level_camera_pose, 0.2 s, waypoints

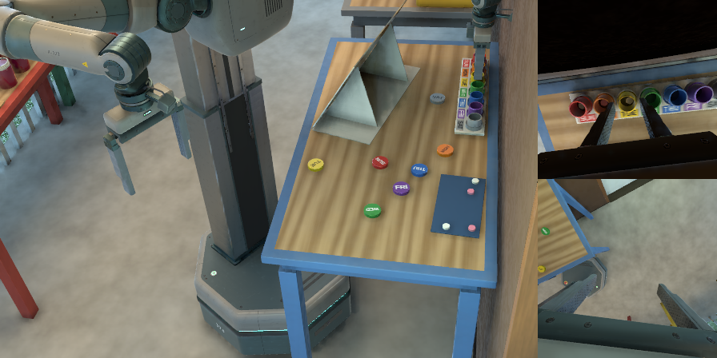R -322 897 1040, 0 100 0, -74 0 -68, 128. L 507 1294 1841, 0 100 0, -23 0 -97, 51. Base. Camera 1356, -8 67 74, 99 11 0
R420724510500600500426500432128 L627824710500600500477500403051 B500500500

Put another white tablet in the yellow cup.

L626822712500600500497500400057
